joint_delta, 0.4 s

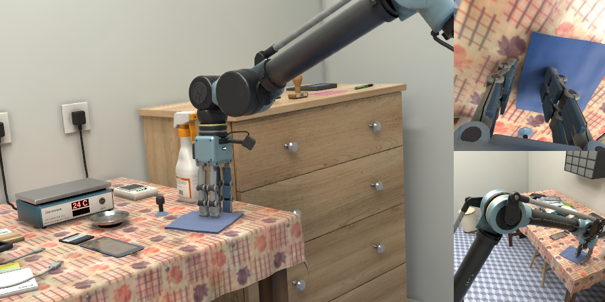R joints -52 37 115 4 91 -13, 732 637 23, -8 4 -100, -90 43 9, 44. Camera -581 508 373, 98 7 -17, 6 -100 -7

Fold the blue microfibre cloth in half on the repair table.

R500500505502497500460
